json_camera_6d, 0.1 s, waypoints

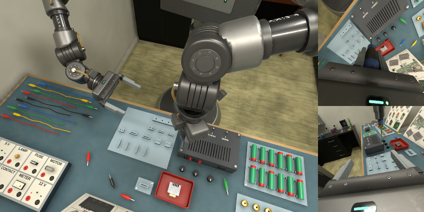R -106 -26 666, 89 45 0, -40 79 -47, 110. L 79 78 532, 2 53 85, 31 80 -51, 29. Base. Camera 719, -2 -53 -85
{"right": {"position": [-0.106, -0.026, 0.666], "rotation": [0.216, -0.421, -0.881, -0.398, 0.786, -0.473], "gripper": 0.110}, "left": {"position": [0.079, 0.078, 0.532], "rotation": [0.949, -0.277, 0.150, 0.314, 0.804, -0.506], "gripper": 0.029}, "base": [0.000, 0.000, 0.000]}

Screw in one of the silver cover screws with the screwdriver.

{"right": {"position": [-0.106, -0.026, 0.666], "rotation": [0.212, -0.423, -0.881, -0.405, 0.782, -0.474], "gripper": 0.110}, "left": {"position": [0.079, 0.080, 0.534], "rotation": [0.951, -0.271, 0.147, 0.307, 0.806, -0.506], "gripper": 0.000}, "base": [0.000, 0.000, 0.000]}
